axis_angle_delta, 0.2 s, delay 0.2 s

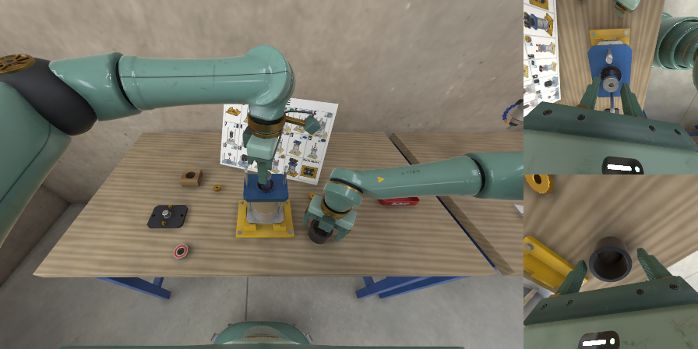R 396 -181 37, 0 0 -100, -50 -87 0, 90. L 452 -9 234, 0 0 -100, -96 26 0, 38. Base. Head 0 48. Camera 163 0 547, 67 0 -74, 0 -100 0

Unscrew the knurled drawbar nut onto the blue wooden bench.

right position: 0.0 0.0 4.0; rotation: 0.49 -0.53 -0.69 0.1
left position: 0.0 0.0 -0.9; rotation: 0.01 0.02 1.00 0.8; gripper: 0.1
base: 0.0 0.0 0.0
